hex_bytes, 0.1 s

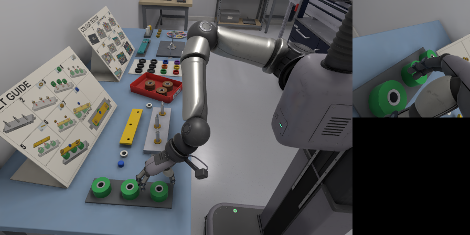R -37 535 346, 0 100 0, -98 0 -18, 69, tips 12 -1 105, 20 80 105, 6 80 105, -8 34 56. Base. Camera 1396, 2 64 77, 100 -3 0

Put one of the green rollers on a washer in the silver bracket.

7FE7F885A800800800276800800800800800800800800800800800800800800800
